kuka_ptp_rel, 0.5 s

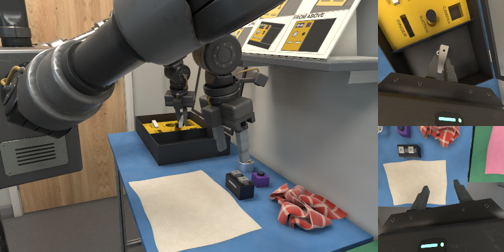R joints 148 61 -126 140 -77 15 -16, 397 -379 212, 26 0 -97, 0 -100 0, 60. L joints 117 4 -123 93 -72 10 39, 585 132 129, 25 24 -94, 70 -71 0, 15. Torso joints 644. Base. Camera 24 -784 434, 52 80 -30, 84 -54 1

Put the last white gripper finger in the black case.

R: PTP_REL {A1 -0.08, A2 0.29, A3 -0.11, A4 0.02, A5 -0.03, A6 -0.21, A7 -0.21}
L: PTP_REL {A1 -1.44, A2 9.43, A3 -5.88, A4 4.09, A5 -1.34, A6 1.48, A7 20.64}
L: GRIP(0.0)
SET_torso({t1 1.0})
